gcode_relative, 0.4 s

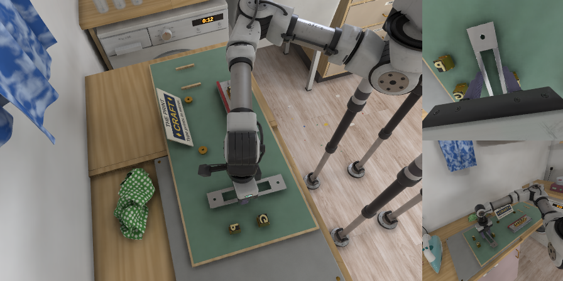R 663 110 905, 0 0 -100, -3 -100 0, 44. Base. Camera 760 387 1624, -7 -53 -84, -96 26 -8

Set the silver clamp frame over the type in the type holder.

G91 G1 X-0.6 Y-3.5 Z49.5 A0.0 B-0.1 C2.0 S36.2
